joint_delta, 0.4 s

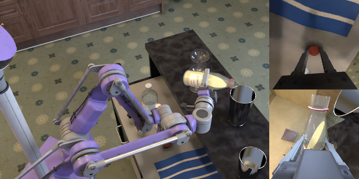R joints -46 52 87 81 54 -18, 418 548 435, -18 98 -11, 31 -5 -95, 67. L joints 41 32 157 5 85 114, 263 441 13, 0 0 -100, -42 -91 0, 37. Torso joints 304. Camera 623 -348 1357, -37 58 -73, 89 44 -10

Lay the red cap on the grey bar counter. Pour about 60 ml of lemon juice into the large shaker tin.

R501503495506504516490 L500500502500499500517
